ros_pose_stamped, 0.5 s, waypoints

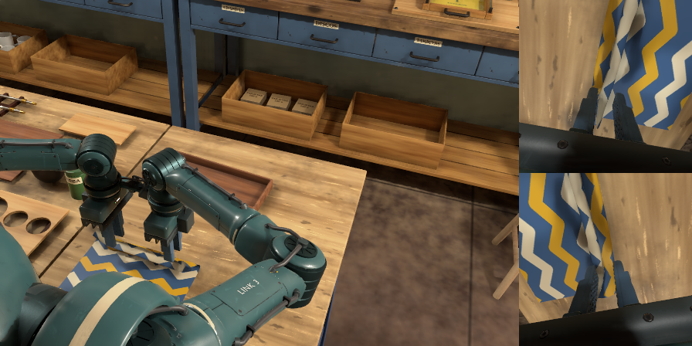R 457 -51 45, 0 0 -100, 100 0 0, 21. L 451 78 44, 0 -1 -100, -100 -1 0, 21. Base. Camera -148 -415 816, 74 23 -63, 33 -94 4
right_pose: {position: {x: 0.4574, y: -0.0507, z: 0.0451}, orientation: {x: -0.706, y: -0.708, z: -0.001, w: 0.001}}
right_gripper: {position: 0.0211}
left_pose: {position: {x: 0.4507, y: 0.0776, z: 0.0439}, orientation: {x: 0.710, y: -0.704, z: 0.004, w: 0.002}}
left_gripper: {position: 0.0210}
base: {forward: 0.0000, left: 0.0000, turn_left: 0.000}

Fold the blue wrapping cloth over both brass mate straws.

right_pose: {position: {x: 0.4656, y: -0.0500, z: 0.0431}, orientation: {x: -0.707, y: -0.708, z: -0.003, w: -0.005}}
right_gripper: {position: 0.0064}
left_pose: {position: {x: 0.4552, y: 0.0770, z: 0.0419}, orientation: {x: 0.710, y: -0.704, z: 0.004, w: -0.004}}
left_gripper: {position: 0.0063}
base: {forward: 0.0000, left: 0.0002, turn_left: 0.000}
